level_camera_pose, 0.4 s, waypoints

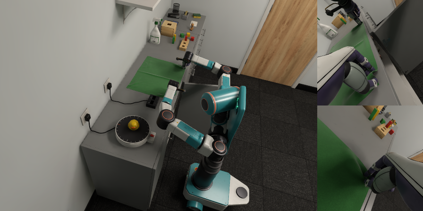R 339 1211 1599, 0 100 1, 17 -1 98, 1, tips 15 41 122, 24 59 122, 6 54 124, -9 32 78, -19 32 71. L 225 1212 1232, 0 100 0, -16 0 -99, 14, tips 14 -28 122, 21 -58 122, 4 -57 123, -12 -53 120, -28 -59 108. Camera 2086, 6 74 67, 100 -9 0
R585803650500600501517499598001t500500500i500500500m500500500r500500500l500500500 L556803558500600500484500401014t500500500i500500500m500500500r500500500l500500500

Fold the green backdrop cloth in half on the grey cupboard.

R584804649500600500517500598000t500501500m500501499 L556804559500600500484500401003t500491500i500498500m500508500r500505500l501508499
